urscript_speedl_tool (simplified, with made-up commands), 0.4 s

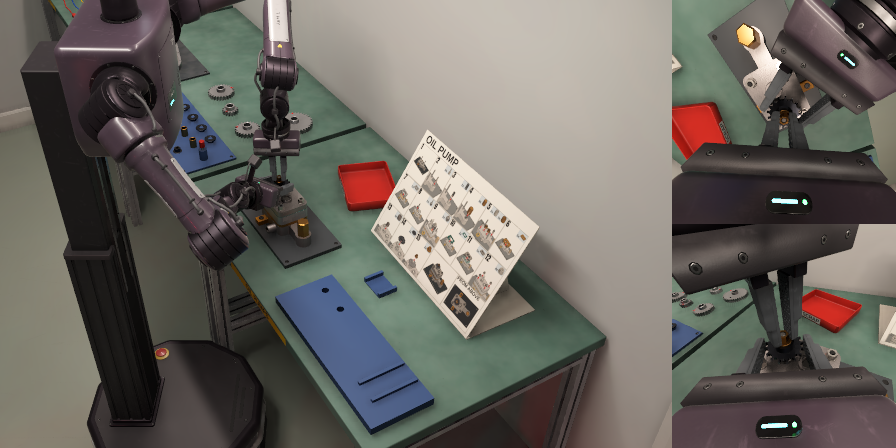R -147 1159 1574, 47 37 80, 86 0 -51, 54. L -146 1133 1576, 0 100 0, -100 0 4, 12. Base. Camera 1256, 0 63 77, 100 0 0

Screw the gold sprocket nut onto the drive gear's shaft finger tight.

right: speedl(in_tool([0.000, 0.000, 0.000, 0.00, 0.00, 0.00]), a=5)
right: rq_move(154)
left: speedl(in_tool([-0.001, 0.001, 0.001, 0.00, 0.00, 1.17]), a=5)
left: rq_move(255)
set_base([0.000, 0.000, 0.000])
